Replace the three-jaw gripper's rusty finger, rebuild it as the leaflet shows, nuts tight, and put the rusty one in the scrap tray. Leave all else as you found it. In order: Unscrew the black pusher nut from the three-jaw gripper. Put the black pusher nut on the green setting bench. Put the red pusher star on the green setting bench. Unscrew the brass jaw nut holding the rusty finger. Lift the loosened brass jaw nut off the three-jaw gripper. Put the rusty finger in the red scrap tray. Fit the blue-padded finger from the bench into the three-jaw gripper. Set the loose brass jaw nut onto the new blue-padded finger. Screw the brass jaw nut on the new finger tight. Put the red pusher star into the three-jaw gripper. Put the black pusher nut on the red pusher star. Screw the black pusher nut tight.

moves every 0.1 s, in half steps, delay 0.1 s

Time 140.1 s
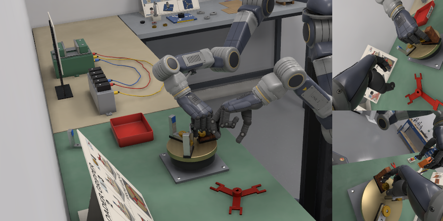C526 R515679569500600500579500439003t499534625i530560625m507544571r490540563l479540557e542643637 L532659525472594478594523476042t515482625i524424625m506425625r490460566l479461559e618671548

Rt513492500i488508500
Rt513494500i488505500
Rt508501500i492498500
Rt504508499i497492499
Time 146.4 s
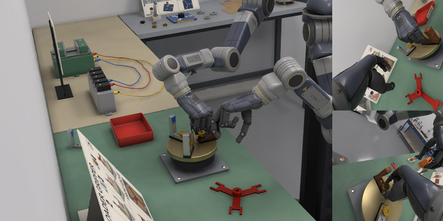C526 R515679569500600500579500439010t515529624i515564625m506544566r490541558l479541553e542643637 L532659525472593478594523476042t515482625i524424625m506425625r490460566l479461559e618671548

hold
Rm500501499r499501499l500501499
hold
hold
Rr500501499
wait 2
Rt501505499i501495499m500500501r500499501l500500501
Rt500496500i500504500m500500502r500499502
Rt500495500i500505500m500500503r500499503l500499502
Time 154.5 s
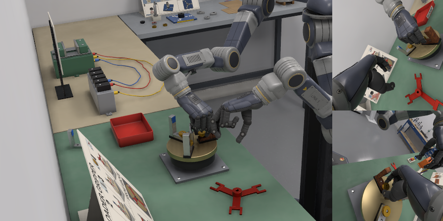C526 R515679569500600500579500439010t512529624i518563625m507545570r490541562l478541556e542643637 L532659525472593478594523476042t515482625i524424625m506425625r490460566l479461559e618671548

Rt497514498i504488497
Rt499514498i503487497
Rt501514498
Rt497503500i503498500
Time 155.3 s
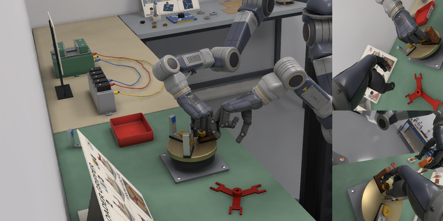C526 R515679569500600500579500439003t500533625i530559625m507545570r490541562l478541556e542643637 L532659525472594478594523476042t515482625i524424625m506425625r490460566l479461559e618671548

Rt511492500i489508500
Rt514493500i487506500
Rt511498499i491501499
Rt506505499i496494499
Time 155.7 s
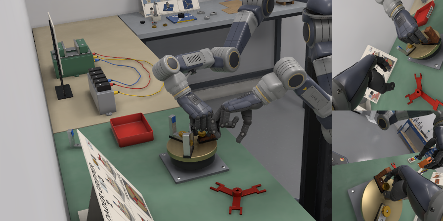C526 R515679569500600500579500439015t510527625i520567625m507545570r490541562l478541556e542643637 L532659525472593478594523476042t515482625i524424625m506425625r490460566l479461559e618671548

Rt502511498i499489498
Rt501512498i501488498
Rt498511498
Ri503490497
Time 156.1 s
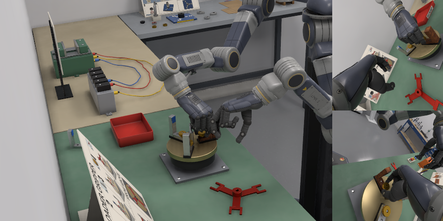C526 R515679569500600500579500439010t515529624i515563625m507545570r490541562l478541556e542643637 L532659525472593478594523476042t515482625i524424625m506425625r490460566l479461559e618671548

Rt497511497
Rt497512497i504489497
Rt496513497i504489497
Rt497514498i504488497
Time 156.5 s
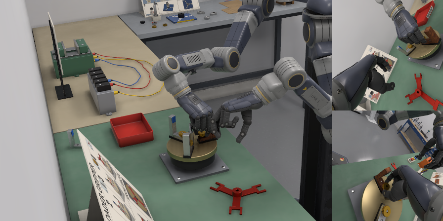C526 R515679569500600500579500439010t512529625i518563625m507545570r490541562l478541556e542643637 L532659525472593478594523476042t515482625i524424625m506425625r490460566l479461559e618671548

Rt498514498i503488497
Rt500514498i502488497
Ri500488497
Rt496502500i503500500
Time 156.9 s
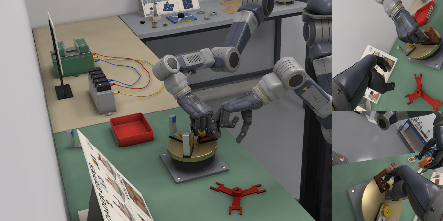C526 R515679569500600500579500439005t505532625i525559625m507545570r490541562l478541556e542643637 L532659525472593478594523476042t515482625i524424625m506425625r490460566l479461559e618671548

Rt495499500i504503500
Rt497497500i503504500
Rt502494500i498506500
Rt509492500i491508500
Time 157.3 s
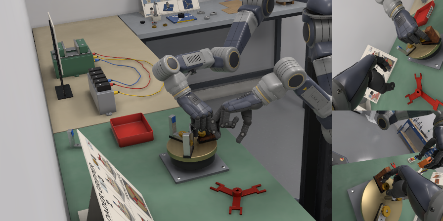C526 R515679569500600500579500439003t499534624i530559625m507545570r490541562l478541556e542643637 L532659525472594478594523476042t515482625i524424625m506425625r490460566l479461559e618671548

Rt514492500i487507500
Rt512496500i488503500
Rt507502499i493497499
Rt503509499i498491499
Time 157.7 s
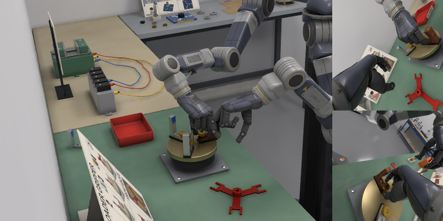C526 R515679569500600500579500439016t512525625i518568625m507545570r490541562l478541556e542643637 L532659525472593478594523476042t515482625i524424625m506425625r490460566l479461559e618671548

Rt502513498i501488498
Rt499512498i502489498
hold
Rt498511497
Ri503489497
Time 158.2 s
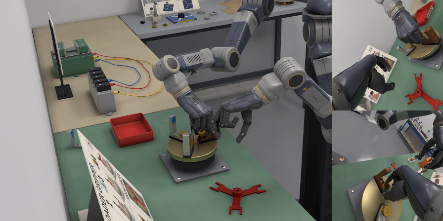C526 R515679569500600500579500439010t513529625i516563625m507545570r490541562l478541556e542643637 L532659525472593478594523476042t515482625i524424625m506425625r490460566l479461559e618671548

Rt499511497
Rt499511497
Rt499512498i502489497
Rt499512498
hold
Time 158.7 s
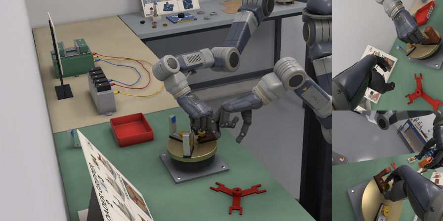C526 R515679569500600500579500439010t512529624i518563625m507545570r490541562l478541556e542643637 L532659525472593478594523476042t515482625i524424625m506425625r490460566l479461559e618671548

Rt499500500i501501500
Rt499497500i502504500
Rt499496500i502505500
Rt500497500i500504500
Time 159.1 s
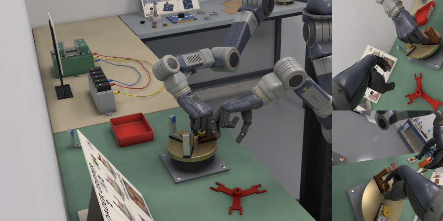C526 R515679569500600500579500439011t509528625i521564626m507545570r490541562l478541556e542643637 L532659525472593478594523476042t515482625i524424625m506425625r490460566l479461559e618671548

Rt503497500i497502500
Rt506498500i495501500
Ri495501500
Rt504503499i497498499
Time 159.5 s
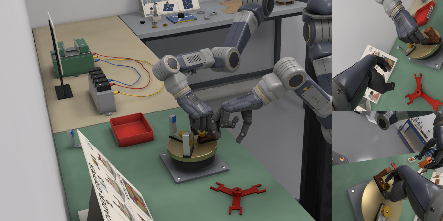C526 R515679569500600500579500439017t511525625i519568626m507545570r490541562l478541556e542643637 L532659525472593478594523476042t515482625i524424625m506425625r490460566l479461559e618671548

Rt502508499i499492499
Rt501513498i500488498
Rt498512498i501488498
hold
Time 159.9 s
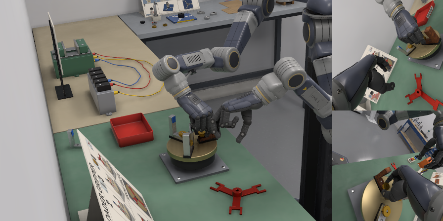C526 R515679569500600500579500439011t515529625i516564625m507545570r490541562l478541556e542643637 L532659525472593478594523476042t515482625i524424625m506425625r490460566l479461559e618671548

hold
Ri502490497
hold
hold
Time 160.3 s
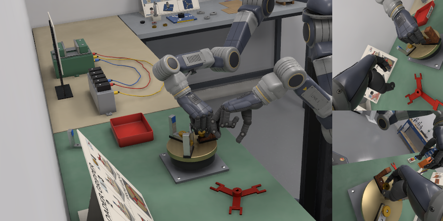C526 R515679569500600500579500439010t513529625i516563625m507545570r490541562l478541556e542643637 L532659525472593478594523476042t515482625i524424625m506425625r490460566l479461559e618671548

hold
hold
Ri502490497
Rt502511497i502491497
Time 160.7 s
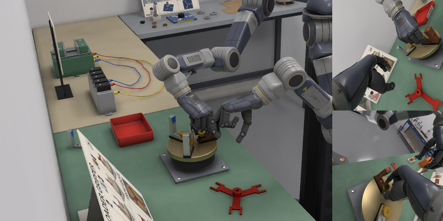C526 R515679569500600500579500439010t513529625i516563625m507545570r490541562l478541556e542643637 L532659525472593478594523476042t515482625i524424625m506425625r490460566l479461559e618671548

Rt501506498i501495498
Rt500499499i500502499
Rt500496500i500505500
Rt500496500
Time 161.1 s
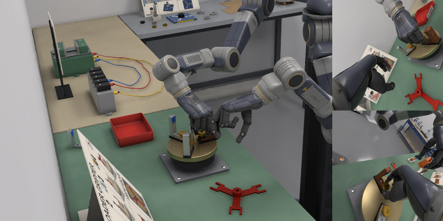C526 R515679569500600500579500439012t513528624i517564625m507545570r490541562l478541556e542643637 L532659525472594478594523476042t515482625i524424625m506425625r490460566l479461559e618671548

Rt501497500i499503500
Ri498501500
Rt502499500
Rt500501500i501500500
Rt501500500i499500500m500499503r500500502l500499501
Rm500499504r500499503l500500502
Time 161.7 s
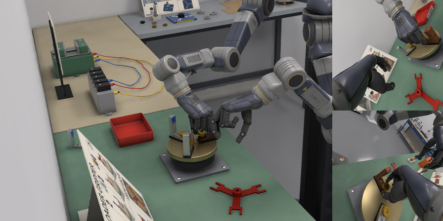C526 R515679569500600500579500439017t515525624i516568625m507545570r490541562l478541556e542643637 L532659525472593478594523476042t515482625i524424625m506425625r490460566l479461559e618671548

Rt500498500i498503500r500499503
R501496504t500498500l500500502
R501494504t500501500i500501500r500500501l501498502
Rt500505500i500497500
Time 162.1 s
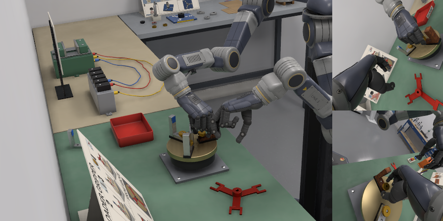C526 R515679569500600500579500439019t515523624i515571625m507544574r490540566l478540558e542643637 L532659525472593478594523476042t515482625i524424625m506425625r490460566l479461559e618671548

R503496503l501499501
R503498503t500505500i500496500
Rt500504500i500496500
Rt500499500
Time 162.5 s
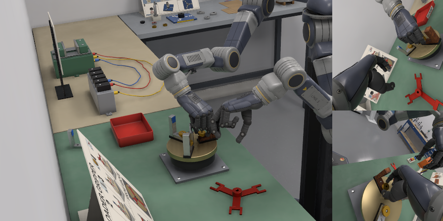C526 R515679569500600500579500439013t515528625i515567625m507544574r490540566l479539559e542643637 L532659525472593478594523476042t515482625i524424625m506425625r490460566l479461559e618671548

Rt500499500i500496501
hold
Ri500495500
Rt501504499
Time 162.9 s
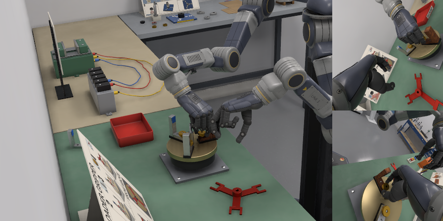C526 R515679569500600500579500439012t515527625i515564626m507544574r490540566l479539559e542643637 L532659525472593478594523476042t515482625i524424625m506425625r490460566l479461559e618671548

Rt501509498i501493497m500500498r500500498l500500498
Rt501510498i502491497m500500497r500500497
Rt501510498i502490497m500500497l501500497
Rm500500497r500500497l501501497
Rm500500497r500500497
Rm500500497r500500497l500500498
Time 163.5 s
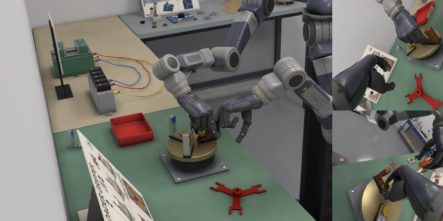C526 R515679569500600500579500439010t515529624i516563626m507544570r490540563l479539556e542643637 L532659525472594478594523476042t515482625i524424625m506425625r490460566l479461559e618671548

R501496504m500500497r500500497l500500498
R501494504
Rm500500497r500501497l500501498
R501492504
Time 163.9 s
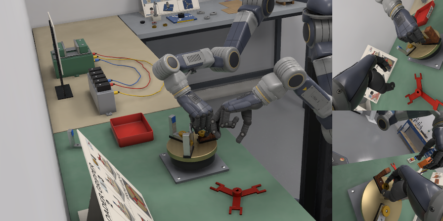C526 R515679569500600500579500439010t515529624i516563626m507544567r490540559l479540554e542643637 L532659525472594478594523476042t515482625i524424625m506425625r490460566l479461559e618671548

R503490503m500500497l500501498
R503488503i501490497m500501498r499501499
R501486504
R501482504
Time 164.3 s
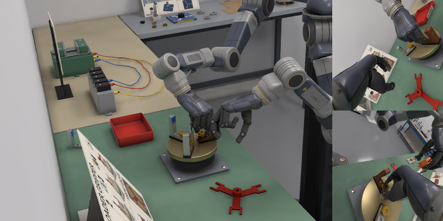C526 R515678569500600500579500439010t515529624i516563626m507544564r490541557l479541552e542643637 L532659525472594478594523476042t515482625i524424625m506425625r490460566l479461559e618671548

R501484504t501507498i501492498r500501499l500501500
R503492503t500502500m500500501r500501500
Rt500502500i500499500r500501500
Rt499499502i499502502m499498511r500498510l501497508
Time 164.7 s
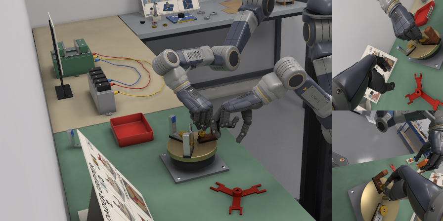C526 R515675570500600500579500439000t516537622i517554623m507545563r490542557l478542551e542642636 L532659525472593478594523476042t515482625i524424625m506425625r490460566l479461559e618671548

Rt499500501
R501498504t499501501i500500501
Rt499504500i500496500r500500502
Rt500504500
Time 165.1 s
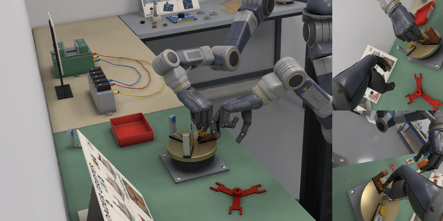C526 R515675570500600500579500439000t515537624i516556625m506543574r490540566l479539559e542642636 L532659525472593478594523476042t515482625i524424625m506425625r490460566l479461559e618671548

Rt500492500i499509500
Rt500484500i498516500
Ri499515500
hold
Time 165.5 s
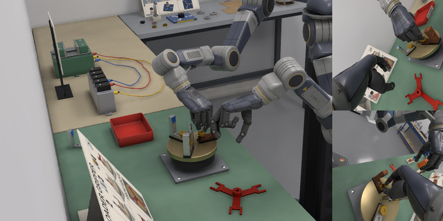C526 R515675570500600500579500439004t515533624i516561625m506543574r490540566l479539559e542642636 L532659525472593478594523476042t515482625i524424625m506425625r490460566l479461559e618671548

hold
hold
R502502501
R502510501
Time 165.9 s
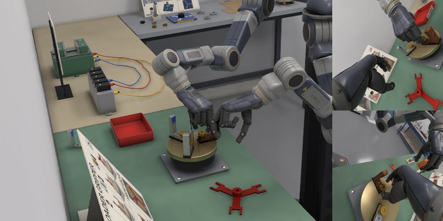C526 R515675570500600500579500439018t515524624i515569625m506543574r490540566l479539559e542642636 L532659525472593478594523476042t515482625i524424625m506425625r490460566l479461559e618671548

R501518502
R499520502
R499516502
R501508504
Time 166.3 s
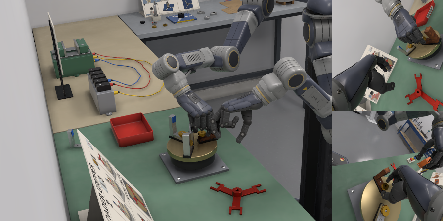C526 R515679569500600500579500439018t515524624i515569625m506543574r490540566l479539559e542643637 L532659525472593478594523476042t515482625i524424625m506425625r490460566l479461559e618671548

hold
hold
hold
Rt500505500i499495500
hold
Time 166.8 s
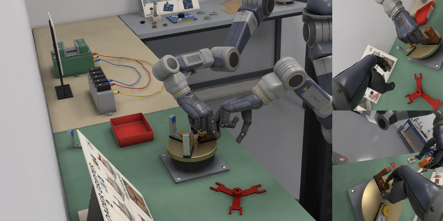C526 R515679569500600500579500439018t515524624i515569625m506543574r490540566l479539559e542643637 L532659525472593478594523476042t515482625i524424625m506425625r490460566l479461559e618671548

Ri500495500
Rt500504500i501494500
Ri501494500
Rt501500500i500497499
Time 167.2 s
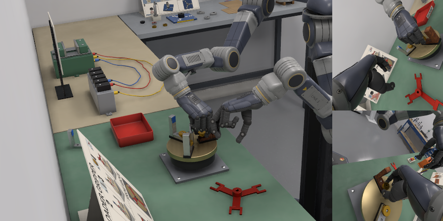C526 R515679569500600500579500439010t515528624i515565626m506543574r490540566l479539559e542643637 L532659525472593478594523476042t515482625i524424625m506425625r490460566l479461559e618671548

Rt501504499i501494498m500501499r500500499
Rt501508498i501491497m500500497r500500497l500500497
Rl501500497
Rt500509498i501491498m500500497r500500497
Rm500500497r500500497l501501497
Rm500500497
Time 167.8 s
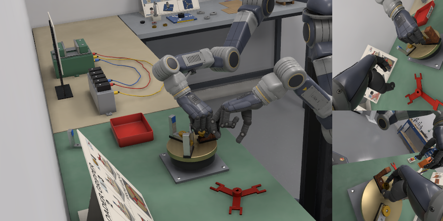C526 R515679569500600500579500439009t515529624i515563626m506543571r490540563l479539556e542643637 L532659525472593478594523476042t515482625i524424625m506425625r490460566l479461559e618671548

Rt501508498m500500497r500500497
Ri501490497m500500497r500500497l500500498
hold
Rm500500497r500501497l500501498
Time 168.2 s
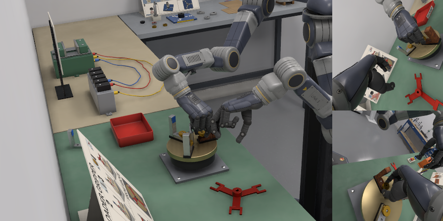C526 R515679569500600500579500439009t515529624i515564626m506544568r490540560l479540554e542643637 L532659525472593478594523476042t515482625i524424625m506425625r490460566l479461559e618671548

hold
hold
Rm500501498r500501499l500501499
hold
hold
Rr499501499
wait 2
Rt501506499i501494499m500500501r500499501l500500501
Rt500497500i500503500m500500502r500499502
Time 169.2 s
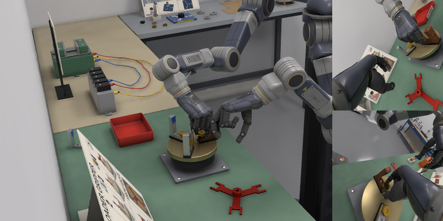C526 R515679569500600500579500439010t515529624i515563626m506545563r490542556l478541551e542643637 L532659525472593478594523476042t515482625i524424625m506425625r490460566l479461559e618671548

Rt500495500i500505500m500500503r500499503l500499502
Rm500500503l501499502
Rr500500502l501499502
Rm500500502r500500502
Rt500501500i500499500l500500501
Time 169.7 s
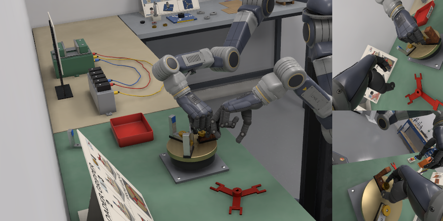C526 R515679569500600500579500439017t515525624i515568626m506545567r490541560l479540554e542643637 L532659525472593478594523476042t515482625i524424625m506425625r490460566l479461559e618671548

Rt500504499i500495499m500500502l500500501
Rt501510499i501490499r500500501
Rt501513498i502487498l501500501
Rt498511498i502488498r500500501
Ri502489497m500500501
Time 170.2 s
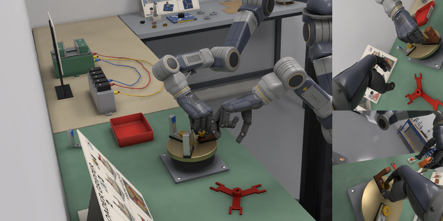C526 R515679569500600500579500439010t515529624i516564626m506544569r490541561l478540555e542643637 L532659525472593478594523476042t515482625i524424625m506425625r490460566l479461559e618671548

Rt497510498i502489497
Rt497511498i504488497
Rt496512498i504488497r500500501
Rt496513498i504487497l500500501
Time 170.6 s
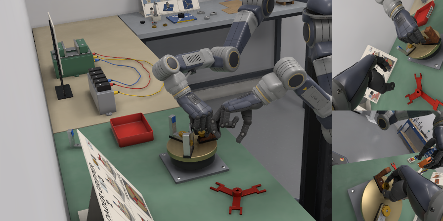C526 R515679569500600500579500439009t512530624i518563626m506544569r490541562l479540555e542643637 L532659525472593478594523476042t515482625i524424625m506425625r490460566l479461559e618671548

Rt498514498i503487497
Rt500514498
Ri500487496
Rt498502500i503497499
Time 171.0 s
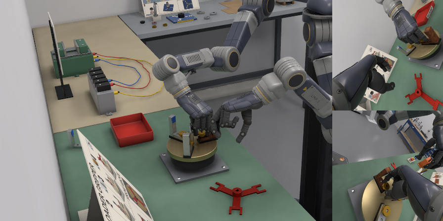C526 R515679569500600500579500439004t504534624i525560626m506544570r490541563l479540556e542643637 L532659525472593478594523476042t515482625i524424625m506425625r490460566l479461559e618671548

Rt496499500i504500499
Rt496497500i504502500
Rt500496500i501504500
Rt505493500i494507500
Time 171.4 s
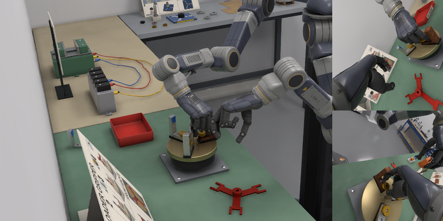C526 R515679569500600500579500439002t500534624i529559626m506544570r490541563l479540556e542643637 L532659525472594478594523476042t515482625i524424625m506425625r490460566l479461559e618671548

Rt511491500i489508500
Rt514493500i487506500
Rt510498500i491500500
Rt505506499i496493499
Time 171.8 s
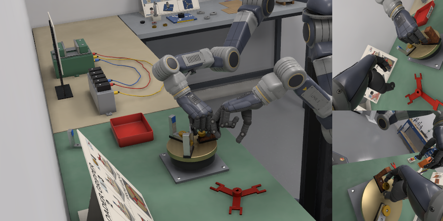C526 R515679569500600500579500439015t510526624i520568626m506544570r490541563l479540556e542643637 L532659525472593478594523476042t515482625i524424625m506425625r490460566l479461559e618671548

Rt502512498i500488498
Rt501512497i501488497
Rt498510498
Ri502489497
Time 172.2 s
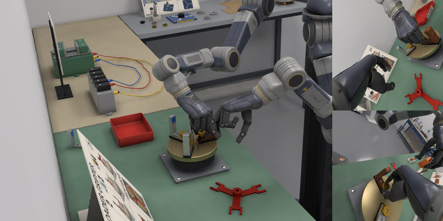C526 R515679569500600500579500439010t515529624i516564626m506544570r490541563l479540556e542643637 L532659525472593478594523476042t515482625i524424625m506425625r490460566l479461559e618671548

Rt498510497i503489497
Rt498511497i503489497
Ri503489497
Rt499511498
